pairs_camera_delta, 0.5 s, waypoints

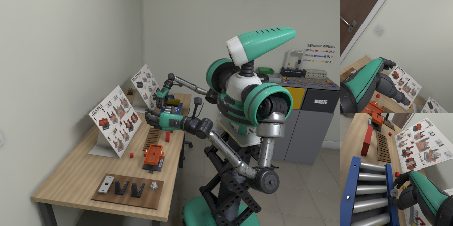R -50 -46 1719, -3 88 47, -66 33 -68, 34, tips 15 22 124, 24 71 125, 6 71 125, -10 40 66, -22 39 59. L -40 -12 1007, -36 -35 86, 93 -12 34, 96, tips 15 12 123, 21 -106 124, 4 -106 125, -13 -107 122, -28 -104 102. Base. Camera 1686, 3 -88 -47

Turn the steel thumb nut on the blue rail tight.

R: position x=-1 y=-2 z=+0 rotation rx=+0.7 ry=-29.4 rz=-15.7 grip=-29 thumb thumb_x=+2 thumb_y=+22 thumb_z=-5 index index_x=-1 index_y=-12 index_z=-2 middle middle_x=+0 middle_y=-11 middle_z=-3 ring ring_x=+0 ring_y=+0 ring_z=-3 little little_x=+1 little_y=+0 little_z=-3 | L: position x=+0 y=+0 z=+0 | base forward=+0 left=+0 turn_left=+0.0
